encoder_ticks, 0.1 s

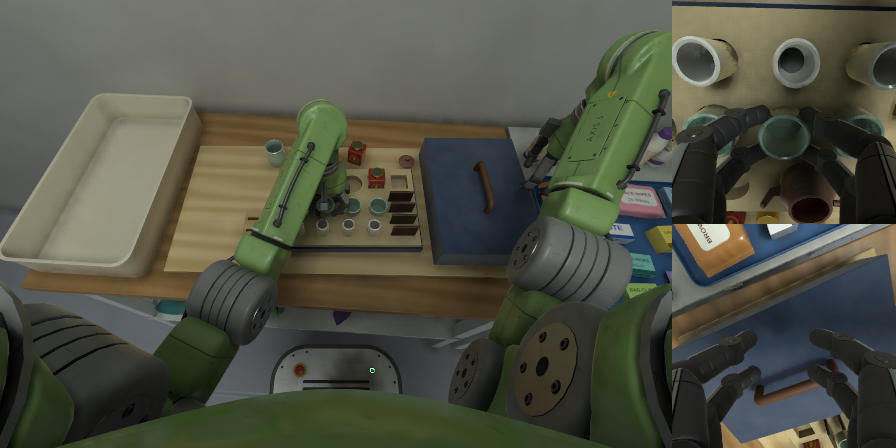R joints 29 1 95 16 119 149 -66, 487 -421 162, 0 0 -100, -92 40 0, 44, tips 18 -30 147, 18 30 147, -18 30 147, -18 -30 147. L joints -24 -13 80 41 55 -141 -12, 477 24 58, -1 0 -100, 0 100 0, 24, tips 18 20 146, 18 -20 145, -18 -20 146, -18 20 146. Torso joints 615. Base. Head 0 62. Camera 98 -2 682, 47 0 -88, 0 -100 0
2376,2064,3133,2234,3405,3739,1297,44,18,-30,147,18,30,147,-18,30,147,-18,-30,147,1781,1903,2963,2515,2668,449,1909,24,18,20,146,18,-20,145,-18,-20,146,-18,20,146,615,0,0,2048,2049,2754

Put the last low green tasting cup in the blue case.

2376,2065,3133,2233,3405,3740,1297,44,18,-30,147,18,30,146,-18,30,146,-18,-30,147,1781,1903,2964,2515,2669,449,1909,9,18,19,146,18,-18,145,-18,-18,146,-18,18,146,615,0,0,2048,2049,2754
